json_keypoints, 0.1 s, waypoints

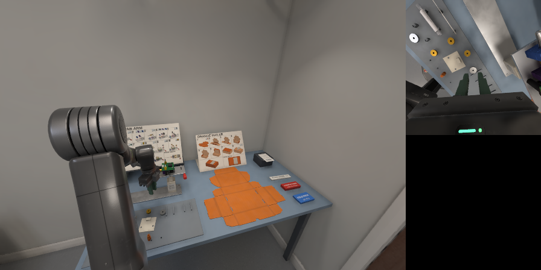R 486 -192 157, 0 0 -100, 60 -80 0, 21. Camera -97 -59 707, 71 -58 -40, -63 -78 0
{"arm": {"points": [486.5, -191.7, 276.8, 474.2, -175.3, 156.8, 498.7, -207.8, 156.7]}}

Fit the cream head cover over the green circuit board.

{"arm": {"points": [468.5, -157.4, 220.1, 452.9, -143.9, 100.2, 483.7, -170.7, 100.1]}}
